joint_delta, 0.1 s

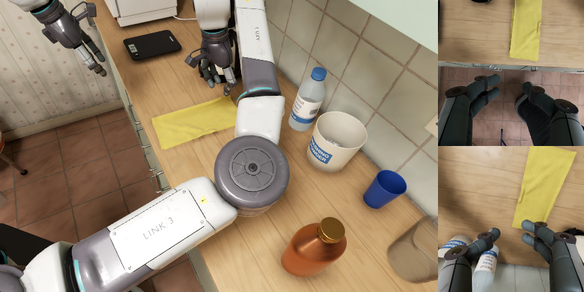R joints 110 48 -85 69 -94 103 144, 648 -342 218, 9 -9 -99, 54 84 -3, 33, tips 0 -25 146, 12 24 147, -12 24 147. L joints 108 21 -76 82 -89 89 -72, 565 -41 264, 25 -24 -94, -71 -71 -1, 33, tips 0 26 146, 12 -24 146, -12 -24 146. Torso joints 241. Camera 89 -501 700, 59 16 -79, 31 -95 3

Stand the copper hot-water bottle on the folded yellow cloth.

R459489521482480494491501t500500500i500500500m500500500 L469499499489491490489501t500500500i500499500m500500500 T525
